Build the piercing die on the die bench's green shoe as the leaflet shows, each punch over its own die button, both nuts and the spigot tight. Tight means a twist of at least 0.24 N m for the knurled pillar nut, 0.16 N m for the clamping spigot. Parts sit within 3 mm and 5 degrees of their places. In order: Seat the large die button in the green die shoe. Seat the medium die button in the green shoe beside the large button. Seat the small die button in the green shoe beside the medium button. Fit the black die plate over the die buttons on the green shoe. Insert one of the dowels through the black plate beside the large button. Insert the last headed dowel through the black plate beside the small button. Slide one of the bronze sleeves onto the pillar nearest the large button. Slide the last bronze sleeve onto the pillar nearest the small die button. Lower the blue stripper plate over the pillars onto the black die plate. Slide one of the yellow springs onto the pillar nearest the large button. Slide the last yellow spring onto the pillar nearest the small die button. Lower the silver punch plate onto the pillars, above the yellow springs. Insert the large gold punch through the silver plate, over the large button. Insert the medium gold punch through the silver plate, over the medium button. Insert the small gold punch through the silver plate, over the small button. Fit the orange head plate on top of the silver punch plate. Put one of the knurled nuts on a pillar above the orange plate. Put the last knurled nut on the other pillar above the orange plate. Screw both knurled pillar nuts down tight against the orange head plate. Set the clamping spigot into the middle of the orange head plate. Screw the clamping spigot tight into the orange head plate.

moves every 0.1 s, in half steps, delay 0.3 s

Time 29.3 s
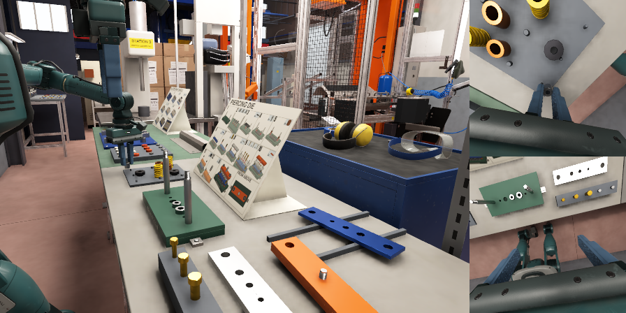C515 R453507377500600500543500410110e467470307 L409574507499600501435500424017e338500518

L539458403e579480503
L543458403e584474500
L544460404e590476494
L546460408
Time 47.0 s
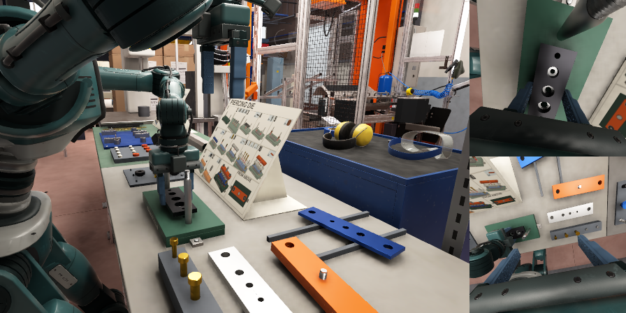C515 R497506381500600500543500410110e487481314 L470575425500600501589499545056e449504495

L500506500
hold
hold
hold
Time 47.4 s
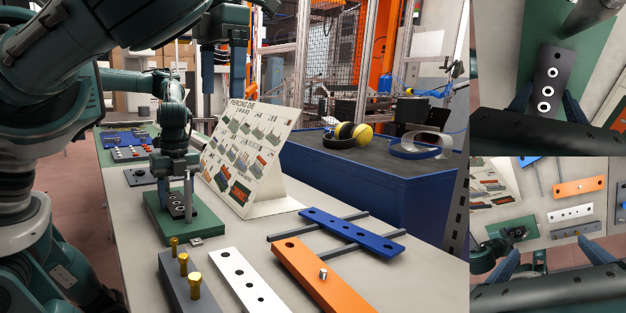C515 R497506381500600500543500410110e487481314 L470577425500600501589500545056e449505494

hold
R502510487498502501460 L500502500500500500511
R501524471499504503460 L500498500
R504544446499508506460 L498484501
R507558428498512508460 L500466504500498500500
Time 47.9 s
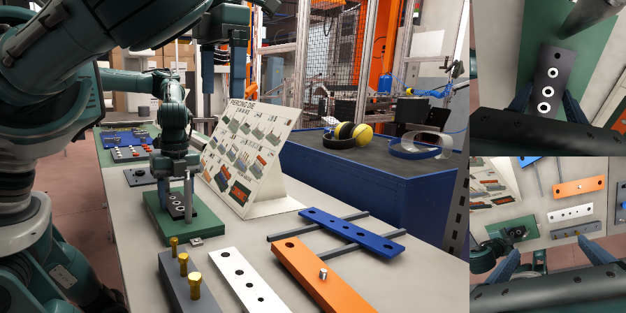C515 R497506381500600500543500410110e487481314 L470577425500600501589500545056e449505494

R507568416495514510460 L508454521500488500500
R507570413495514510460 L516450544500478500500
R507570416496514509460 L525458574500470500500
R507570416496512509467 L531466596500466500500
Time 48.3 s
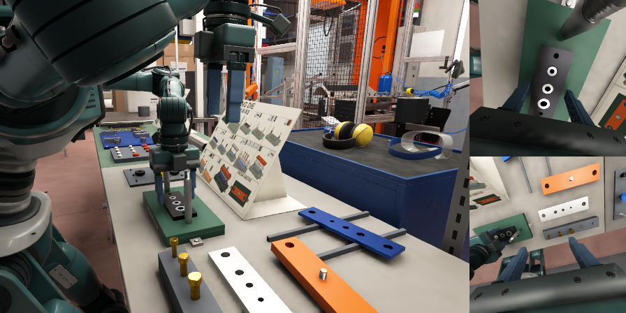C515 R498516369495600499537501407074e481488306 L470573426500600501589500546067e449504495

R507570416495512510500 L529470607501464502500
R507568413495514510500 L521470609501464502500e449478569
R509568412496514509500e445522475 L506470609500466500500e440474570
R509568412496514509500e450522479 L492468609500466500500
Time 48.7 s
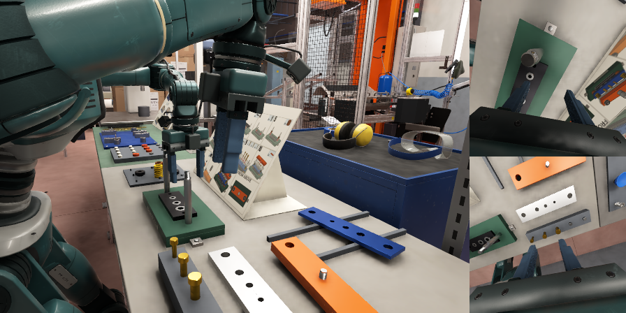C515 R500531351487599497528501404038e468497295 L475564442500600501576500565067e444499506

R507570413496514509500 L476470609500466500500
R507570416496514509500 L468472604502466499500
R504578427497514511500 L466484594502466499500
R503580444498514508500 L471498574500468500500
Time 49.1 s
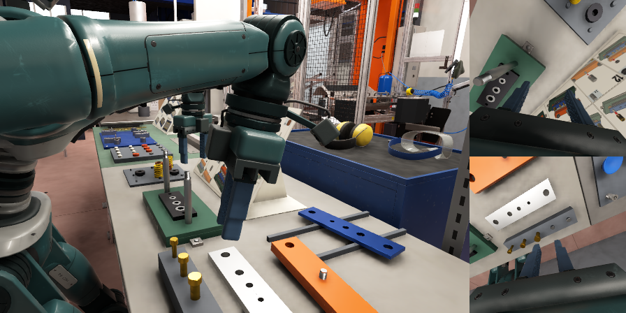C515 R501546333479598497518501402027e456502289 L475557465499600500557500582067e431494521

R503566467499510506500 L482518547501476502500
R502546487 L490530522501484502500
R502524499498502501500 L497524507
L499510503500496500500
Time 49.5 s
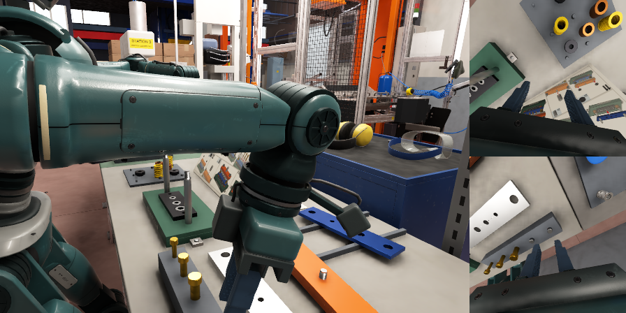C515 R502562319471596498508500400027e451502288 L468555483500600500536500593067e414493533

hold
L500500500
hold
hold
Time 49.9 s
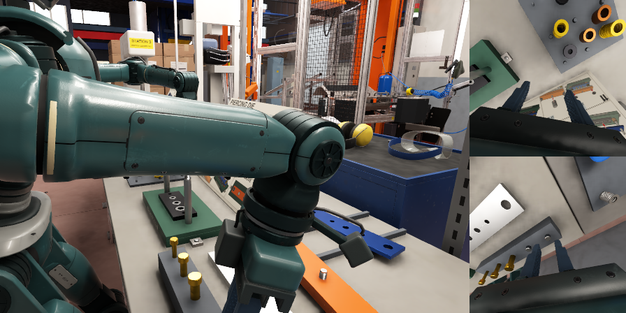C515 R503566319470595498506500400027e453502288 L468559485500600501531500595067e412496534

R496514498
R492526495503502501500
R492534495
R496532498500500500500
R500520500
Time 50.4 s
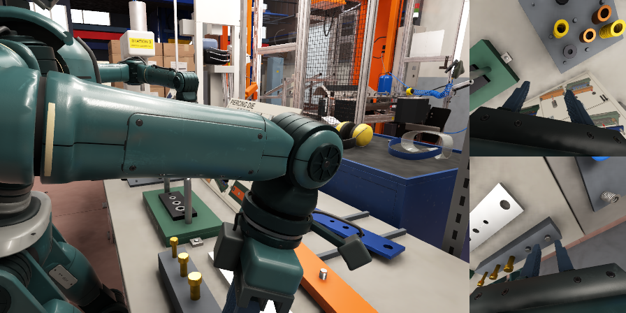C515 R502568318470596498506500400027e452502288 L468559485499600501531500595067e412496534

hold
hold
R500500500500500500473
hold
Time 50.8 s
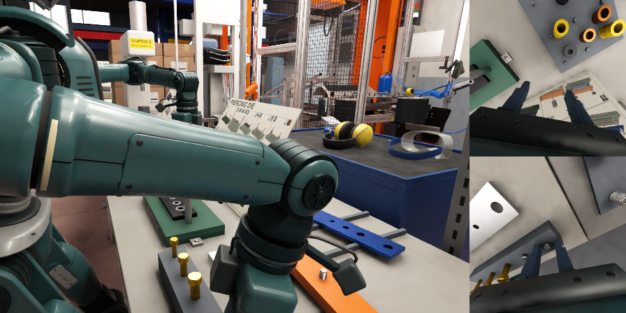C515 R501573318470595499506501400027e453502288 L468559485499600501531500595067e412496534

hold
hold
hold
hold
R500498500
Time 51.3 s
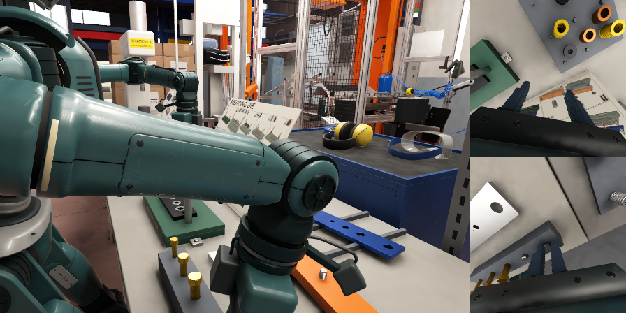C515 R501573318470595499506501400012e453502288 L468559485499600501531500595067e412496534

R500484500e493508500
R501464502
R499434506500494500500
R495414515500484500500
R486414542500474500500
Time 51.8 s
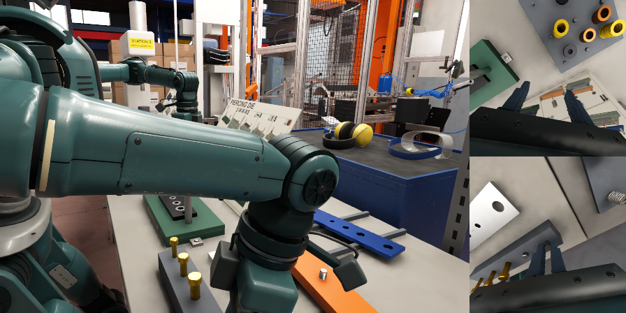C515 R501571318470595499506501400012e452502288 L468559485499600501531500595067e412495534

R479432572501466502500
R475450593501464502500
R473462604501466502500
R470468603501468502500
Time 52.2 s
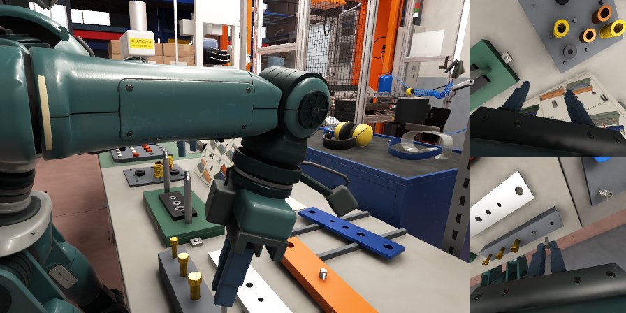C515 R499555324471596495519500402012e451502288 L468559485499600501531500595067e412495534

R467468603501468502500
R469468602501470502500
R469466602501470502500
R471466601500470500500e582472560
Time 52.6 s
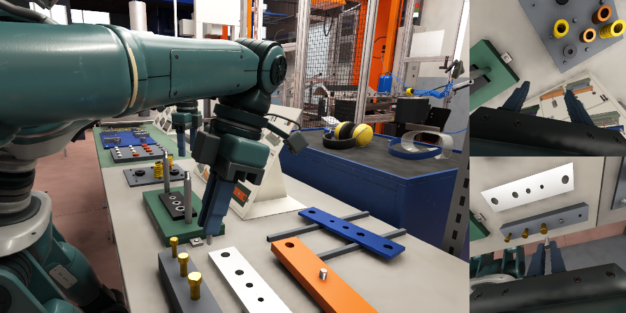C515 R494547344473596487543500410012e461500291 L468559485499600501531500595067e412495534

R471466601500470500500e582462572
R470466603500468500500e583456588
R470468603501468502500e576458596
R470468603503468501500
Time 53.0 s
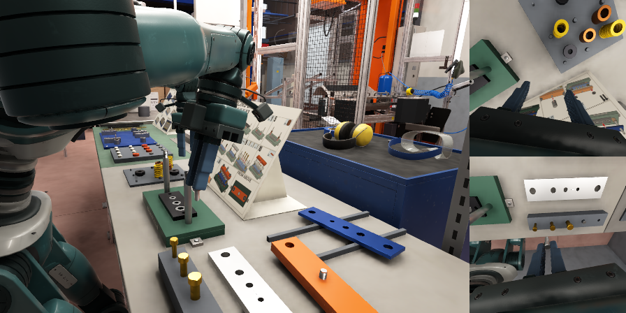C515 R487540365477595481562499421012e478495302 L468559485499600501531500595067e412495534

R470470603503468501500
R473482601500466500500
R475500596500464500500e539478617
R480528578501462502500e527492596
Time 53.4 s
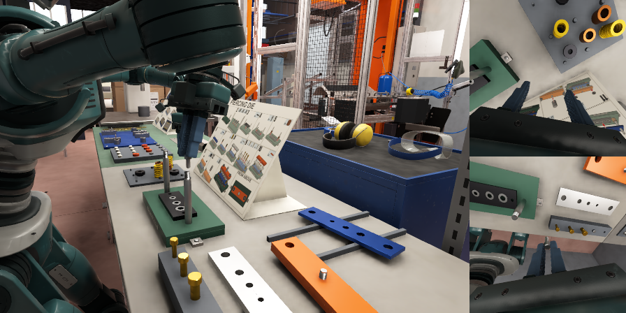C515 R481533386482595476579499438012e494487322 L468559485499600501531500595067e412495534

R484552562503462501500e520514582
R491580539503464501500e516538560
R497600521502464499500e514550541
R501608506500466500500e510552527
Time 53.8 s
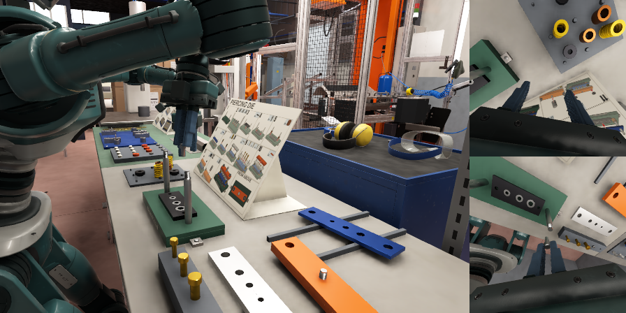C515 R476535404488595472592500461012e502482346 L468559485499600501531500595067e412495534

R503604501500470500500
R503580501502480499500
R503550501502490499500
R500524500
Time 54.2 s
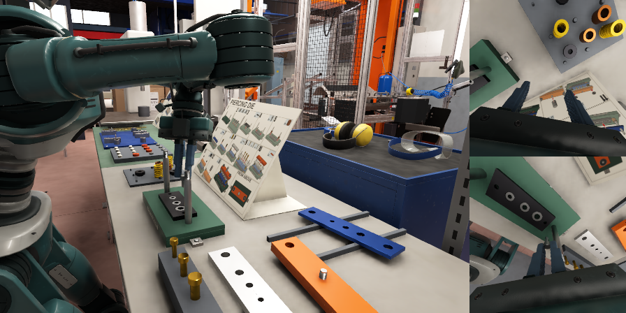C515 R476555408495595470599500485012e505491356 L468559485499600501531500595067e412495534

R500508500500498500500
hold
hold
R500500500
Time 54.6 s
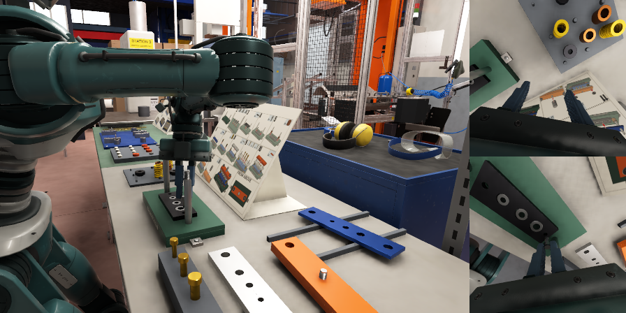C515 R476565409498595470600500492012e506498358 L468559485499600501531500595067e412495534

R499504498
R499508498
R497510499502500499500
R498510501
R500510500
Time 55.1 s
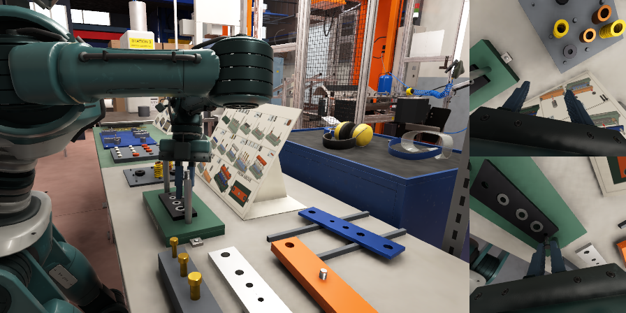C515 R476565408498595470600500493012e506498358 L468559485499600501531500595067e412495534

R500512500
R500512500
R502510499
R502510499
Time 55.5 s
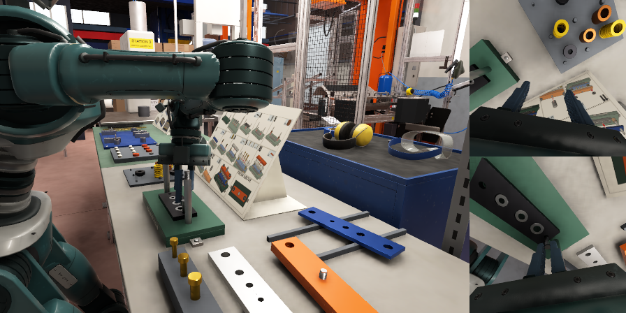C515 R476567408498596471600499493012e506499358 L468559485499600501531500595067e412495534

R500512500
R500512500
R500510500
R500510500
